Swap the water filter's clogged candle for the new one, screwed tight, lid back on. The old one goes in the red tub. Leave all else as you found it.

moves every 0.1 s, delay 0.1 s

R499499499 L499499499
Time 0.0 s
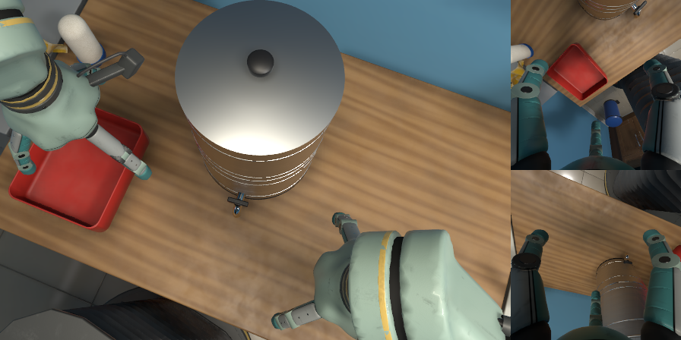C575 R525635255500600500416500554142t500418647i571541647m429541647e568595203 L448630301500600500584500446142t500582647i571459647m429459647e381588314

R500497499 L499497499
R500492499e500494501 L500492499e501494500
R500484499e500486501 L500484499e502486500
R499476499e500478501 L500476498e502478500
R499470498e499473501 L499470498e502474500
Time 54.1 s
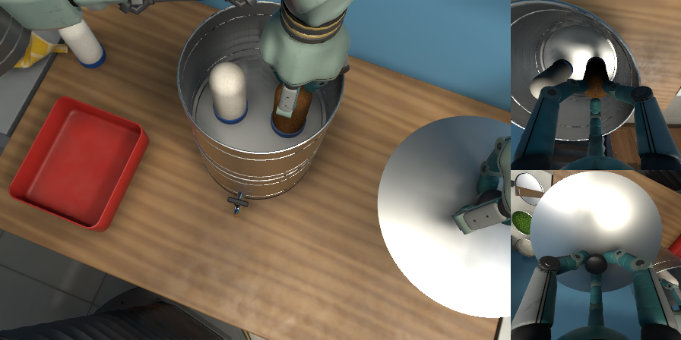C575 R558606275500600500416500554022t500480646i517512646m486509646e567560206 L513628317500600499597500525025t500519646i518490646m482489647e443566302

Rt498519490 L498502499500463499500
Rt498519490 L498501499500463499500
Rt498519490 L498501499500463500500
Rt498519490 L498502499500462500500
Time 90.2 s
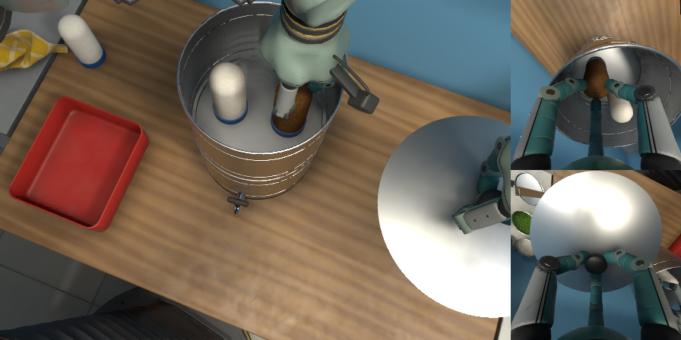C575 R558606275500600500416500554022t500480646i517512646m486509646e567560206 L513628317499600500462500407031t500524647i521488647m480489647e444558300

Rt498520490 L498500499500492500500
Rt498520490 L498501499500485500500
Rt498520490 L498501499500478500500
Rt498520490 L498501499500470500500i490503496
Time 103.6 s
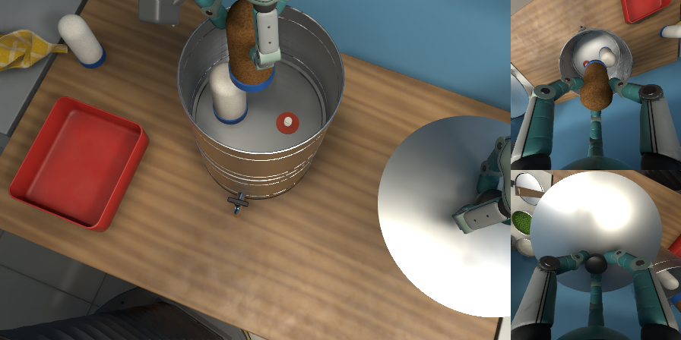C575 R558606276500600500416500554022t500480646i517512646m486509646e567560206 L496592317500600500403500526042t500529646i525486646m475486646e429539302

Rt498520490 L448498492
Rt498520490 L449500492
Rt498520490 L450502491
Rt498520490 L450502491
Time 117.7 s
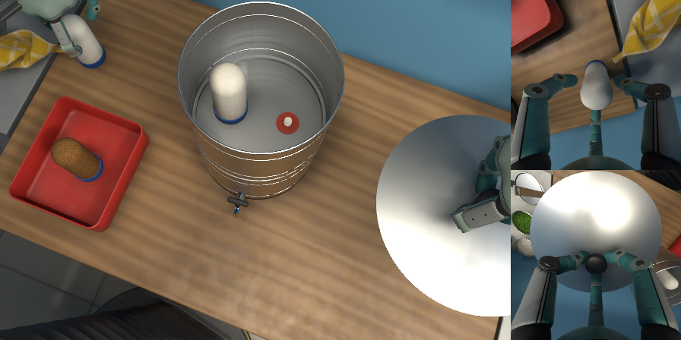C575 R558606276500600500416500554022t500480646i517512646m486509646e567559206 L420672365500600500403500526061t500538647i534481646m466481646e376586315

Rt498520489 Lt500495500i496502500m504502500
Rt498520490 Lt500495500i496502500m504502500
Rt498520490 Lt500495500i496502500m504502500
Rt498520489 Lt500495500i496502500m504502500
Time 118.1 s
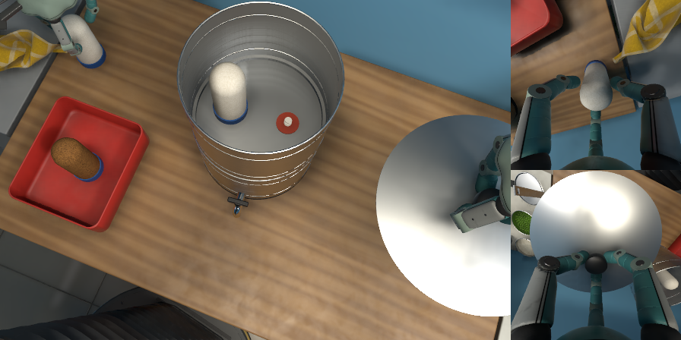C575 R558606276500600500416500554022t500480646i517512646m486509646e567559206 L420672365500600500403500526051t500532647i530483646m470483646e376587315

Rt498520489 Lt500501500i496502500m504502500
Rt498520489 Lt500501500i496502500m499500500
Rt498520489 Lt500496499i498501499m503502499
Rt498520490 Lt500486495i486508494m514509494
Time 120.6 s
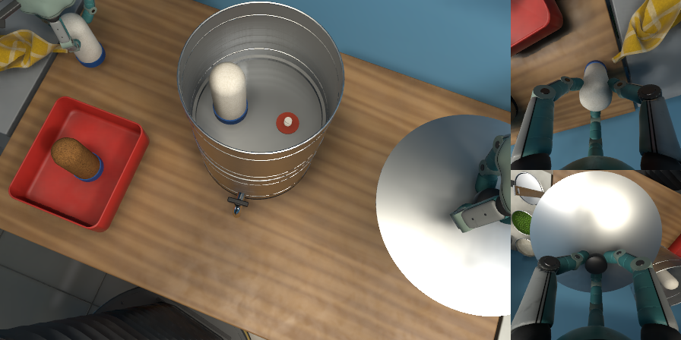C575 R558606276500600500416500554022t500480646i517512646m486509646e567559206 L419671366500600500403500526042t500528646i525485646m474484646e376586315

Rt498520489 L501478497
Rt498520489 L501473498
Rt498520490 L503468497
Rt498520490 L503464497
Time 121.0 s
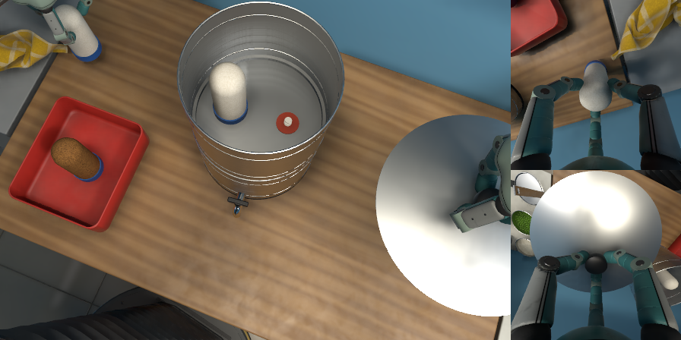C575 R558606276500600500416500554022t500480646i517512646m486509646e567559206 L420664365500600500403500526042t500528646i525485646m474484646e374582315

Rt498520489 L506460495e501478502
Rt498520489 L507456495
Rt498520489 L511452492
Rt498520489 L514450490
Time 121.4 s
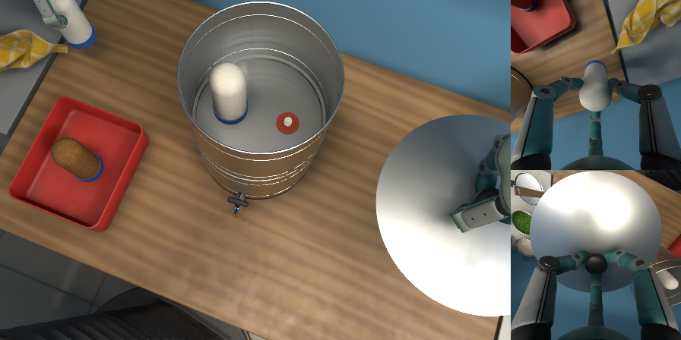C575 R558606276500600500416500554022t500480646i517512646m486509646e567559206 L422650364500600500403500526042t500528646i525485646m474484646e373575315

Rt498520490 L517450489
Rt498520490 L520452489
Rt498520489 L521453488
Rt498520489 L522455487
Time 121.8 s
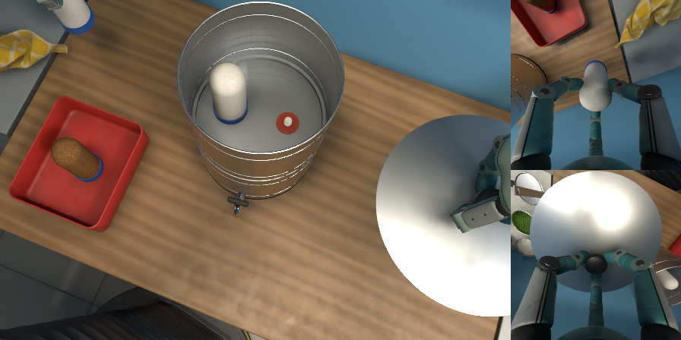C575 R558606276500600500416500554022t500480646i517512646m486509646e567559206 L429631360500600500403500526042t500528646i525485646m474484646e375563315

Rt498520489 L523456485
Rt498520489 L524457484
Rt498520490i473486482 L527457484
Rt498520490 L529458484
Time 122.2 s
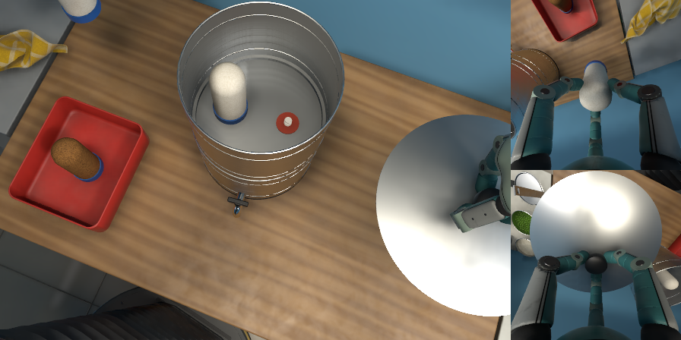C575 R558606276500600500416500554022t500480646i517512646m486509646e567559206 L436618356500600500403500526042t500528646i525485646m474484646e378557314

Rt498520489 L531460483
Rt498520489 L532462482e529477496
Rt498520489 L534464481
Rt498520490 L536468480
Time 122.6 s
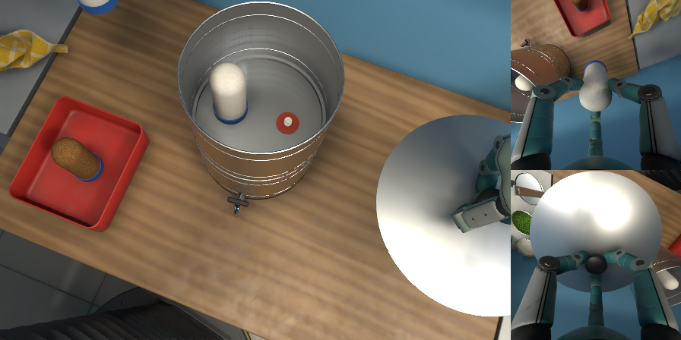C575 R558606276500600500416500554022t500480646i517512646m486509646e567560206 L449603350500600500403500526042t500528646i525485646m474484646e388547313

Rt498520490 L536474480
Rt498520490 L537480479
Rt498520489 L537486478
Rt498520489 L539489477
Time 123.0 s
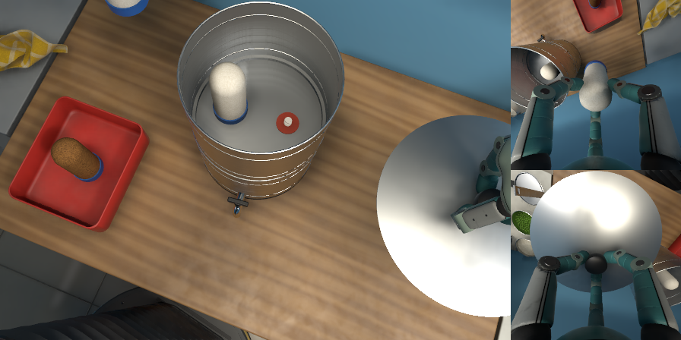C575 R558606276500600500416500554022t500480646i517512646m486509646e567559206 L461596343500600500403500526042t500528646i525485646m474484646e396543311

Rt498520489 L542489475i471514485m529516485
Rt498520490 L544490475
Rt498520490 L545491476
Rt498520490 L545494476
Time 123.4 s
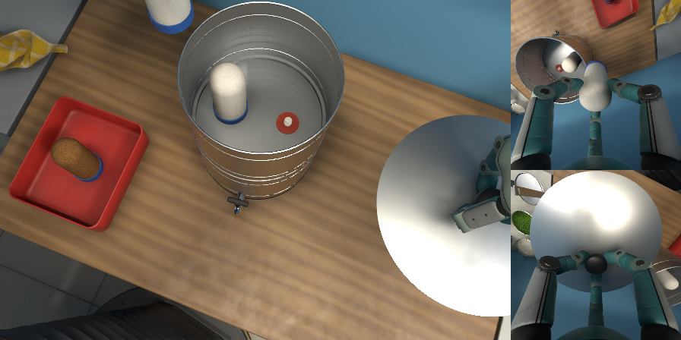C575 R558606276500600500416500554022t500480646i517512646m486509646e567559206 L476593335499600500403499526042t500528646i524485646m474484646e409540309

Rt498520489 L546496476
Rt498520489 L546499475
Rt498520489 L546500475
Rt498520489 L544502476
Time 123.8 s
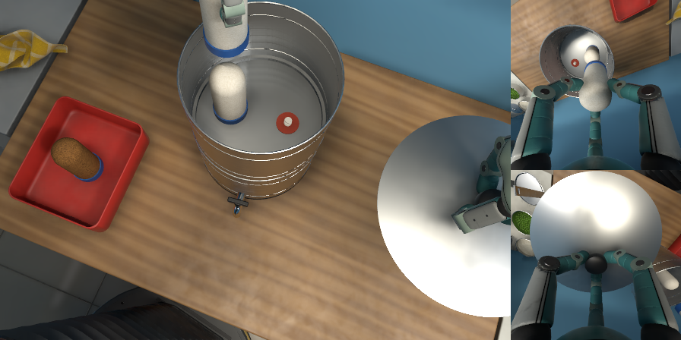C575 R558606276500600500416500554022t500480646i517512646m486509646e567559206 L493593327499600500403499526042t500527646i524485646m474484646e424540305

Rt498520490 L538504480
Rt498520490 L531511483
Rt498520490 L524525486
Rt498520489 L518538489
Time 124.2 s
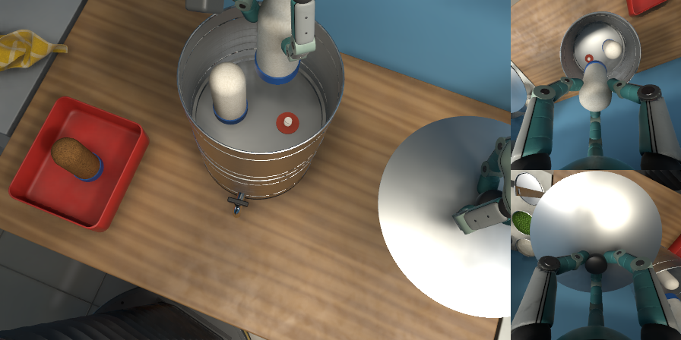C575 R559606275500600500416500554022t500480646i517512646m486509646e567559206 L507596319499600500403499526042t500527646i524485646m474484646e439542299

Rt498520489 L511545493
Rt498520489 L506544496
Rt498520490 L502539498
Rt498520490 L500533498
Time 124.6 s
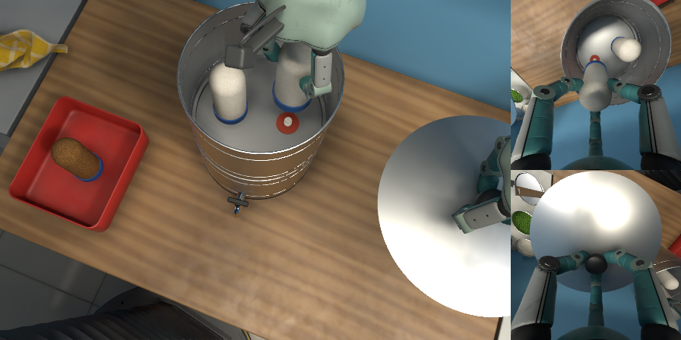C575 R558606276500600500416500554022t500480646i517512646m486509646e567559206 L512612317499600500403499526042t500527646i524485646m474484646e443551299

Rt498520490 L498528498
Rt498520489 L498524498
Rt498520489 L498520498m530516484
Rt498520489 L498514499
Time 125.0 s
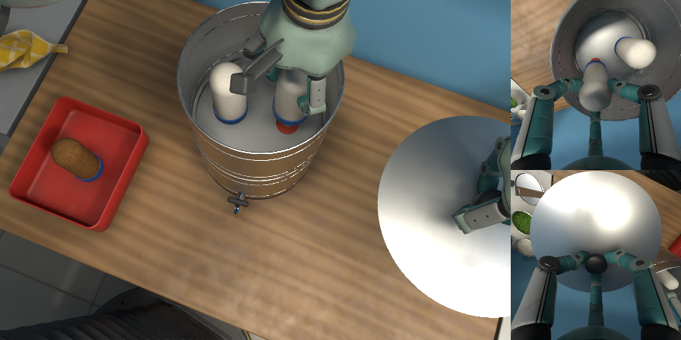C575 R558606275500600500416500554022t500480646i517512646m486509646e567559206 L513623317500600500403500526042t500527646i524485646m474484646e443559301

Rt498520489 L498510498
Rt498520490 L498505499
Rt498520490
Rt498520490
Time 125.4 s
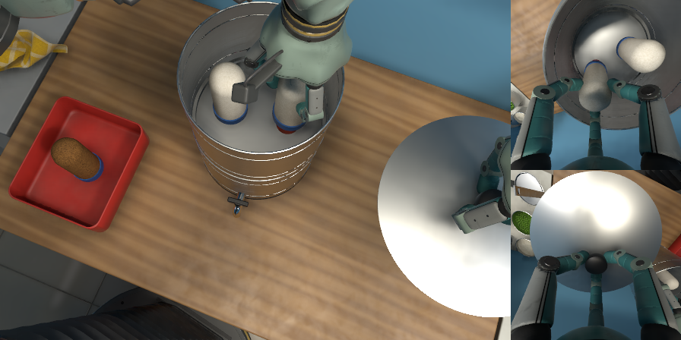C575 R558606275500600500416500554022t500480646i517512646m486509646e567559206 L513627317500600500403500526042t500527646i524485646m474483646e443562302

Rt498520489
Rt498520489
Rt498520489
Rt498520489
Rt498520490
Rt498520490 L496499499
Rt498520490
Rt498520489
Rt498520489
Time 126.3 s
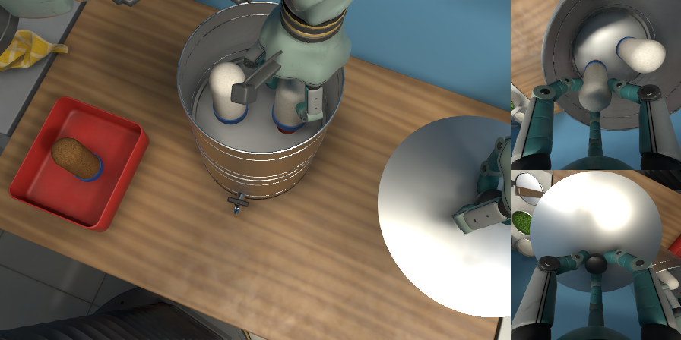C575 R558606275500600500416500554022t500480646i517512646m486509646e567559206 L513627317500600500403500526042t500527646i524485646m474483646e443562302

Rt498520489 L497498499
Rt498520489
Rt498520490
Rt498520490 L498499499
Rt498520490 L498501499
Rt498520489 L498504499
Rt498520489 L498505499
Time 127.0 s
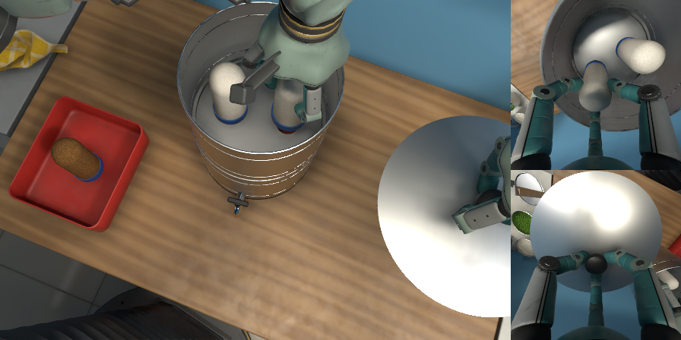C575 R558606275500600500416500554022t500480646i517512646m486509646e567559206 L512627317500600500403500526042t500527646i524485646m474483646e443562302

Rt498520489 L498505499
Rt498520489 L498505499
Rt498520490 L498504499
Rt498520490 L498504499
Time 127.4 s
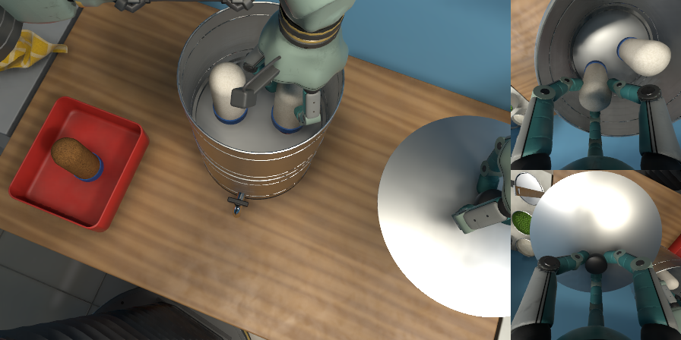C575 R558606275500600500416500554022t500480646i517512646m486509646e567559206 L512630317500600500403500526042t500527646i524485646m474483646e443564302

Rt498520490 L498503499
Rt498520489 L498502499
Rt498520489 L498501499
Rt498520489 L498501499
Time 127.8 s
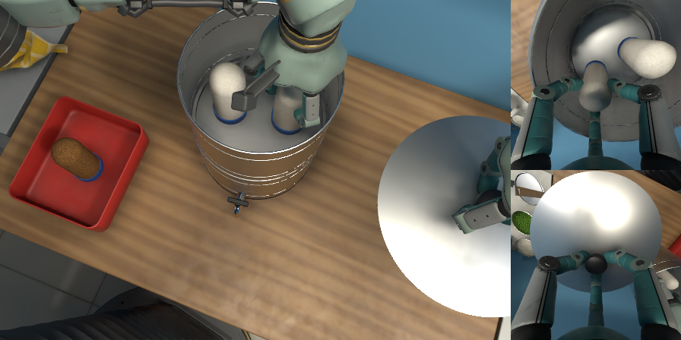C575 R558606275500600500416500554022t500480646i517512646m486509646e567559206 L513632317500600500403500526042t500527646i524485646m474483646e443565303

Rt498520490 L498501499
Rt498520490 L498501499
Rt498520490 L497500499
Rt498520489 L497500499
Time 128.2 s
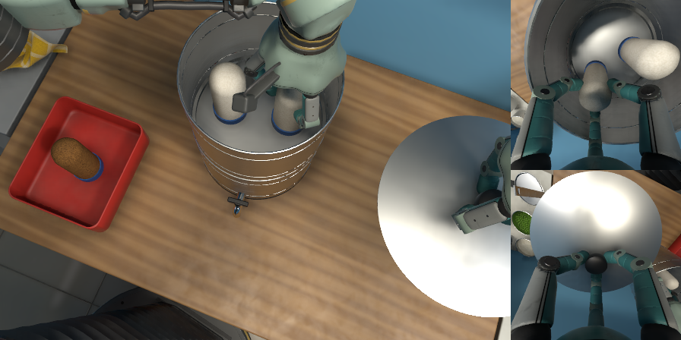C575 R558606275500600500416500554022t500480646i517512646m486509646e567559206 L513633317500600500403500526042t500527646i524485646m474483646e443566303

Rt498520489 L497500499
Rt498520490 L498501499i470514484
Rt498520490 L498500499
Rt498520490 L498500499
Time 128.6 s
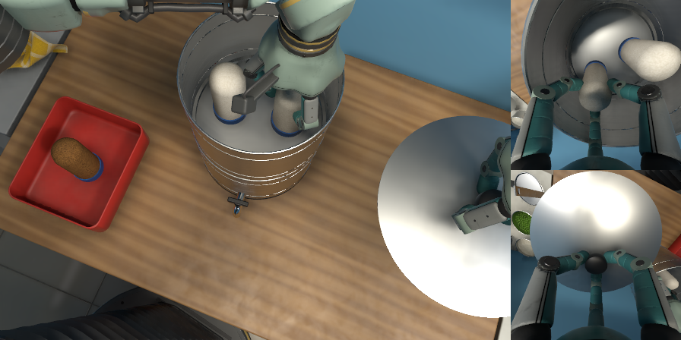C575 R558606275500600500416500554022t500480646i517512646m486509646e567559206 L512634317500600500403500526042t500527646i525485646m474483646e443566303

Rt498520490
Rt498520489 L498501499
Rt498520489 L498498499
Rt498520490
Rt498520490
Rt498520490
Rt498520490
Rt498520490
Rt498520490
Rt498520489i473485482 L498499499
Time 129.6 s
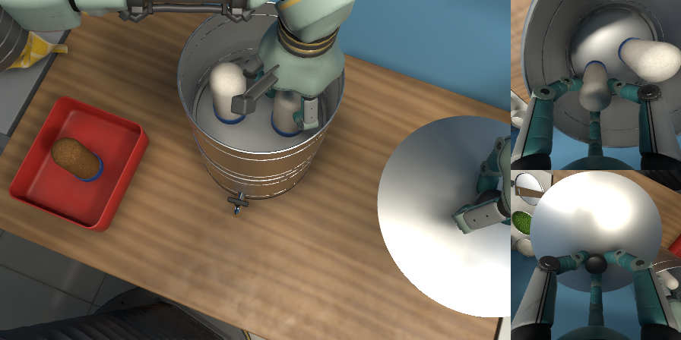C575 R558606275500600500416500554022t500480646i517512646m486509646e567559206 L512634317500600500403500526042t500527646i524484646m474483646e443566303

Rt498520489 L498500499
Rt498520490
Rt498520490 L498500499500501500500
Rt498520490 L498500499500503500500
Rt498520489 L498500499500506500500
Rt498520489 L498500499500509500500
Rt498520490 L498500499500511500500
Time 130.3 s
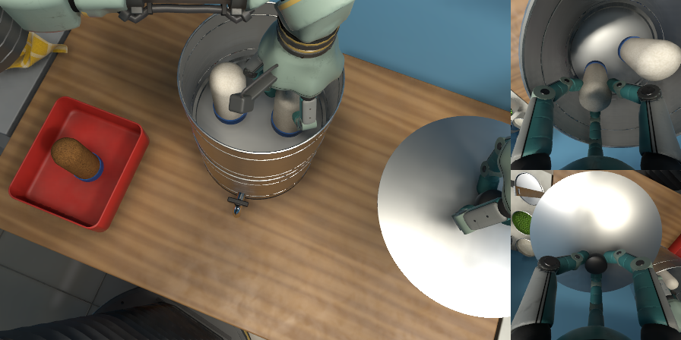C575 R558606275500600500416500554022t500480646i517512646m486509646e567559206 L512634317500600500405500530042t500527646i524484646m474484646e443566303

Rt498520490 L498500499501512500500
Rt498520490 L499500499501512500500
Rt498520489 L498500499500512500500
Rt498520489 L498499499500511500500
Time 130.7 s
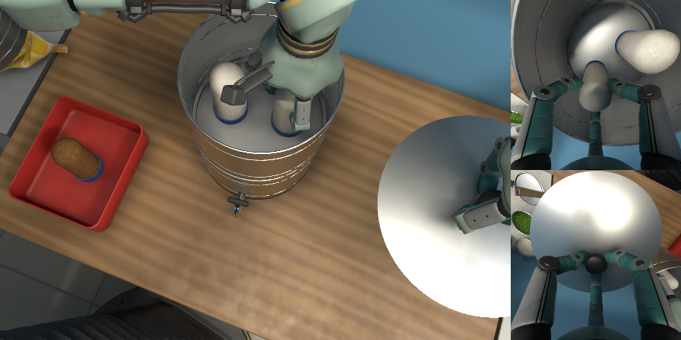C575 R558606275500600500416500554022t500480646i517512646m486509646e567559206 L512634317500600501410500543042t500527646i524484646m474484646e443566303

Rt498520490 L498500499500510500500
Rt498520490 L499500499500507500500t501478490m530515484
Rt498520490
Rt498520490
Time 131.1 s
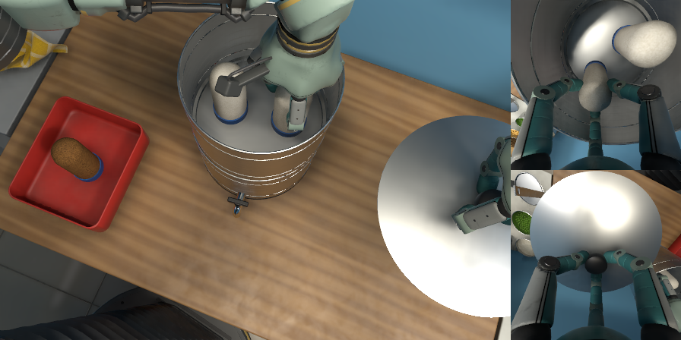C575 R558606275500600500416500554022t500480646i517512646m486509646e567559206 L512634317500600500415500553042t500527646i524484646m474484646e443566303

Rt498520490
Rt498520489
Rt498520489
Rt498520490 L498498499
Rt498520490
Rt498520490
Rt498520490
Rt498520490
Rt498520490 L498498499
Rt498520489
Rt498520489
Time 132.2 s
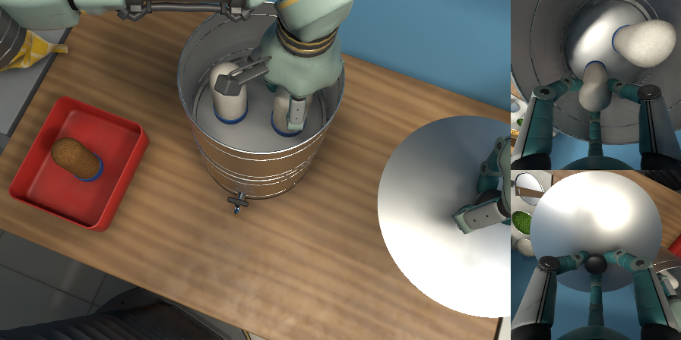C575 R558606275500600500416500554022t500480646i517512646m486509646e567559206 L512634317500600500415500553042t500527646i524484646m474483646e443566303

Rt498520490 L498499499500499500500t500483493i477511489m524511489
Rt498520490 L498499499500495500500t500494498i492504497m509504497
Rt498520490 L499499499500489500500t500501500i501500500m499500500
Rt498520490 L499497499500484500500t500502500i501499500m498500500
Rt498520490 L499494499500482500500t500503500i501498500m497499500
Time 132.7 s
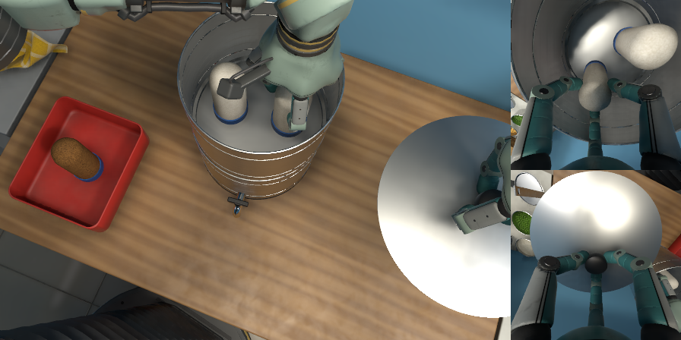C575 R558606275500600500416500554022t500480646i517512646m486509646e567559206 L512634317500600500411500546046t500529646i526484646m473482646e443566303

Rt498520490 L498490499500481500500
Rt498520490 L498487498501480500500i501500500m502503500
Rt498520490 L498486498501479500500
Rt498520489 L498487498500479500500
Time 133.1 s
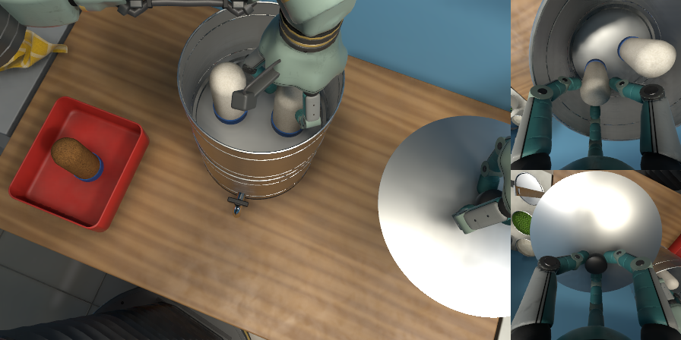C575 R558606275500600500416500554022t500480646i517512646m486509646e567559206 L513630317500600501402500520048t500531646i527483646m473484646e443564302

Rt498520489 L499488499500479500500i500501500m500501500
Rt498520490 L498490499500478500500t500494499i493505498m506503498
Rt498520490 L498494499500479500500t500489497i487508496m512507496
Rt498520490 L498497499500480499500t500498501i499501501m501501501
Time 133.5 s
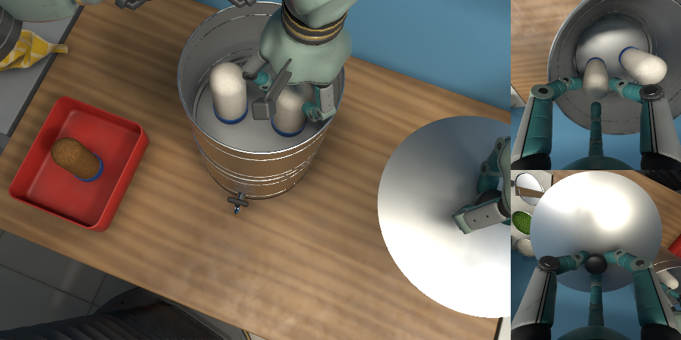C575 R558606275500600500416500554022t500480646i517512646m486509646e567559206 L513627317500600501400500497041t500529646i525486645m475486645e444563302

Rt498520490 L497501499500484499500t500499500i499501500m502501500
Rt498520490 L497503499500488500500t500505502i505497503m494497503
Rt498520490 Li503498501
Rt498520490 Lm497498501
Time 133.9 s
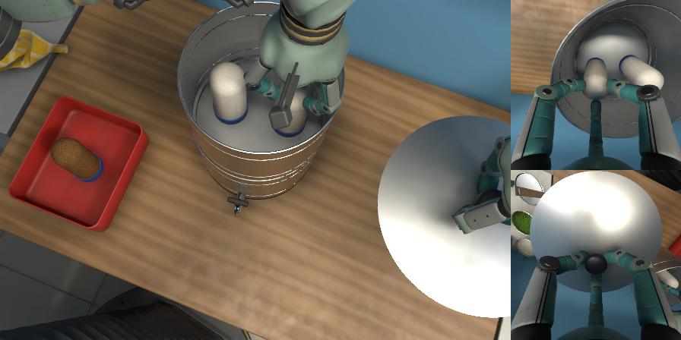C575 R558606275500600500416500554022t500480646i517512646m486509646e567559206 L513628317500600500403500478037t500527646i523487646m477487646e443563302

Rt498520490
Rt498520490 Lt500496500i496502500m504502500
Rt498520490 Lt500495500
Rt498520490 Lt500495500
Rt498520490 Lt500495500i496503500m500500499
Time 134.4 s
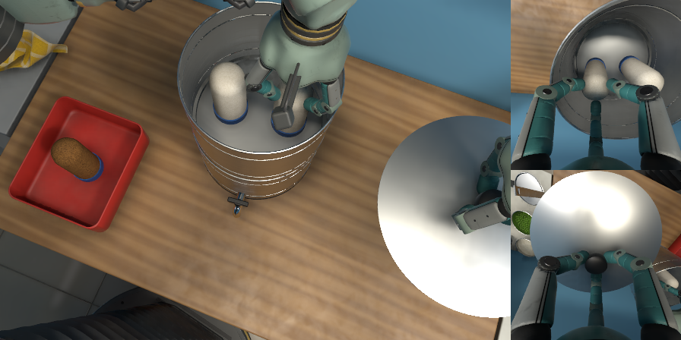C575 R558606275500600500416500554022t500480646i517512646m486509646e567559206 L513628317499600500403500477036t500525647i522487647m477487647e443564302

Rt498520490 Lt500498499i497502499m504502498
Rt498520490 Lt500495498i493504497m509505497
Rt498520490 Lm509505497
Rt498520489 Lt500495498i493504497
Rt498520489
Rt498520490 Li492503497
Rt498520490
Rt498520490 L498500499500504500500
Rt498520490m526487483 L498501499500509500500
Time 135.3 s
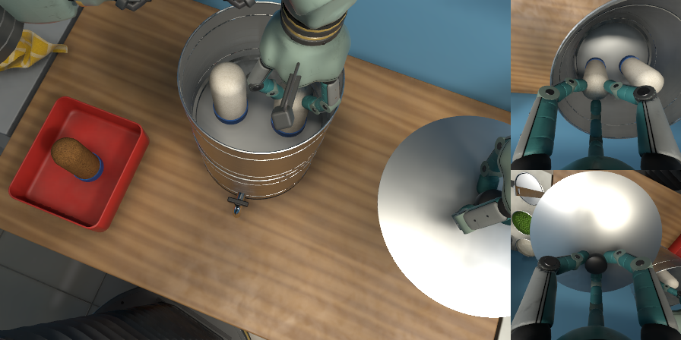C575 R558606275500600500416500554022t500480646i517512646m486509646e567559206 L513628317500600500403500477031t500522646i521488647m479488646e443563302

Rt498520489 L498501499500517500500
Rt498520489 L498501499500524500500i493504497m509503497
Rt498520489 L498501499500530500500
Rt498520490 L498501499500534500500i494505497m510502497
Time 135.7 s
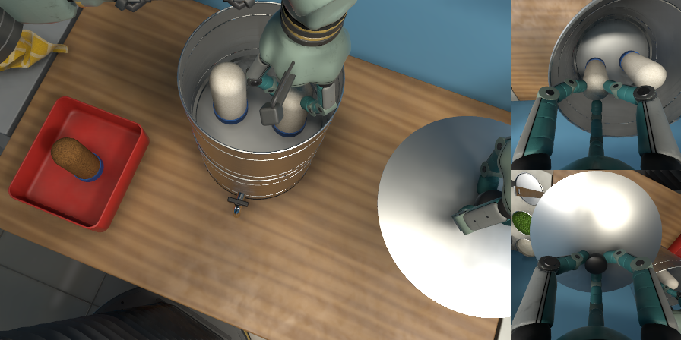C575 R558606275500600500416500554022t500480646i517512646m486509646e567559206 L513628317500600501400500494031t500522646i520487646m478489646e443563302

Rt498520490 L498501499499537500500
Rt498520490 L498501499499538500500m510501497
Rt498520489 L498501499500538500500
Rt498520489 L498501499500537500500
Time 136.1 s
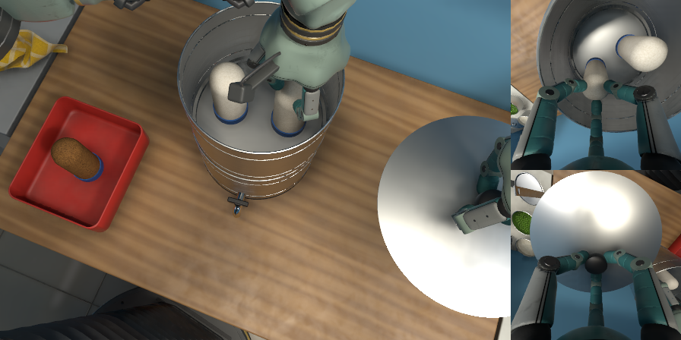C575 R558606275500600500416500554022t500480646i517512646m486509646e567559206 L513628317500600500407500537031t500522646i520488646m478489646e444562302

Rt498520489 L498501499500537500500
Rt498520490 L498501499500538500500
Rt498520490 L498501498500538500500
Rt498520490 L498501498499538500500
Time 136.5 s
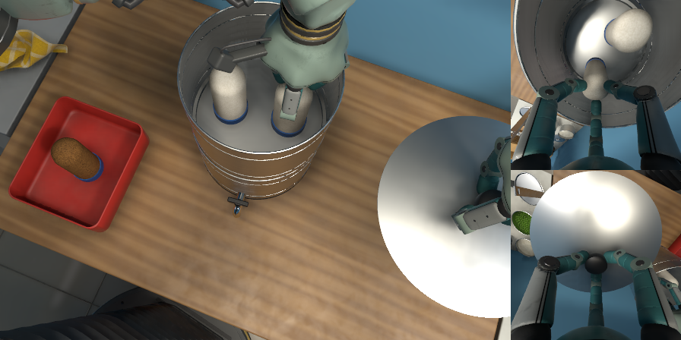C575 R558606275500600500416500554022t500480646i517512646m486509646e567559206 L513628317500600501437499578031t500522646i520488646m479488646e443561302

Rt498520489 L498501498499538500500
Rt498520489 L498501498500538500500
Rt498520489 L498500498500538500500
Rt498520489 L498501498500537500500
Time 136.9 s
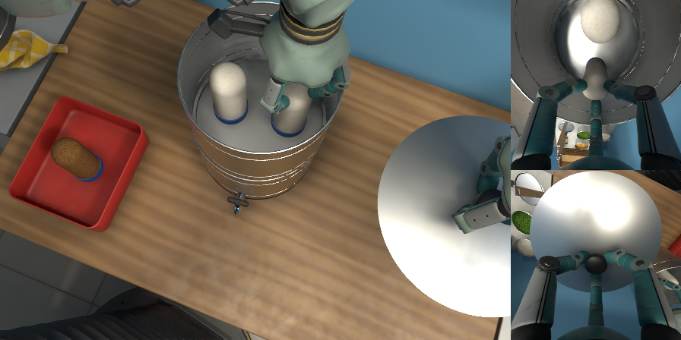C575 R558606275500600500416500554022t500480646i517512646m486509646e567559206 L513628317500600500473500596031t500522646i520488646m479489646e443561302

Rt498520490 L498501498500537500500
Rt498520490 L498501498500538500500
Rt498520490 L498501498500538500500
Rt498520489 L498501498499538500500i492505497m510500498
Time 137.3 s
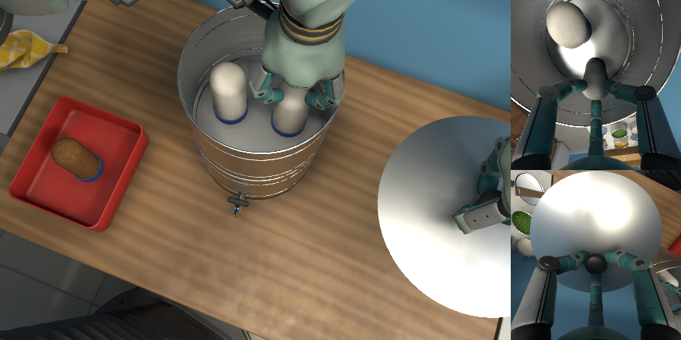C575 R558606275500600500416500554022t500480646i517512646m486509646e567559206 L513628317500600500524500597031t500522646i520488646m479489646e444560302

Rt498520489 L498501498499538500500
Rt498520489i473486483 L498501498500538500500
Rt498520489 L497501498500538500500
Rt498520490 L497501498500537500500
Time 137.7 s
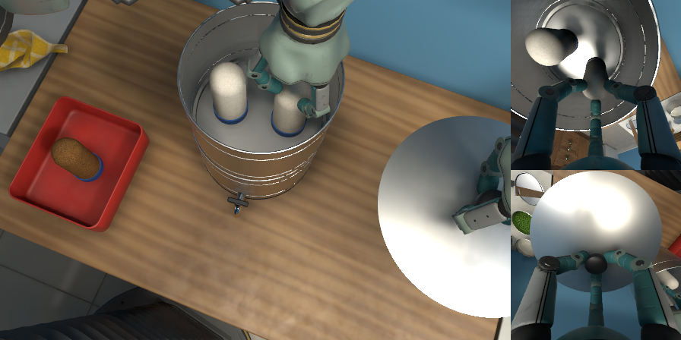C575 R558606275500600500416500554022t500480646i517512646m486509646e567559206 L513628317500600500560500580031t500522646i521488646m480488647e444560301

Rt498520490 L497501498500537500500
Rt498520490 L498501498500538500500
Rt498520490 L498501498500538500500
Rt498520489 L498501498500538500500
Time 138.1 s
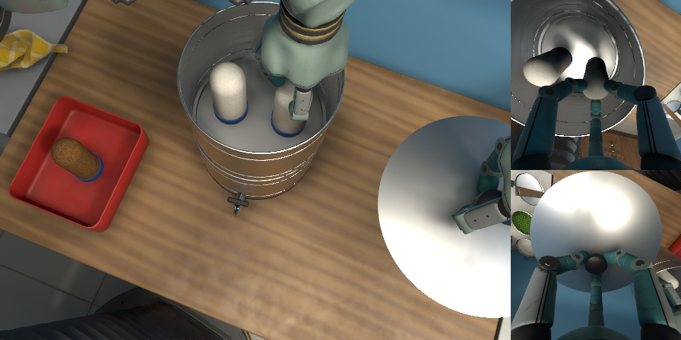C575 R558606275500600500416500554022t500480646i517512646m486509646e567559206 L513628317500600500589500545031t500522646i521489647m480488647e444559301

Rt498520489 L497501498500538500500
Rt498520489 L497501498500538500500
Rt498520490 L497501499500537500500t500496499i491504496m508501497
Rt498520490i473485483 L498501499500537500500
